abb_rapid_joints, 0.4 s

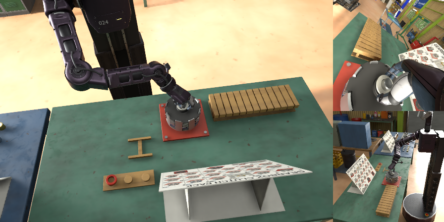R joints 65 2 -98 91 35 -56 53, 420 196 115, 1 1 -100, 63 77 2, 43, tips 13 11 105, 20 67 106, 5 66 105, -9 35 48, -18 34 44. Torso joints 801. Base. Camera 987 17 912, -57 11 -81, 27 96 -6
MoveAbsJ [65.4,2.3,-98.2,91.2,35.1,-55.9,52.9], vmax, fine, tool0;
g_MoveTo 43.2;
Set_thumb [12.9,10.7,104.9];
Set_index [19.7,66.6,105.6];
Set_middle [5.5,66.4,105.1];
Set_ring [-8.8,35.3,48.3];
Set_little [-18.0,34.1,44.1];
Set_torso [801.0];
Set_base [0.0,0.0,0.0];

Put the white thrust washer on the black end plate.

MoveAbsJ [65.6,2.4,-98.1,91.3,35.3,-56.0,52.9], vmax, fine, tool0;
g_MoveTo 50.5;
Set_thumb [12.8,5.8,105.0];
Set_index [19.9,71.8,105.6];
Set_middle [5.5,70.7,105.4];
Set_ring [-9.0,35.5,48.1];
Set_little [-17.6,34.1,44.0];
Set_base [0.0,-0.1,0.0];
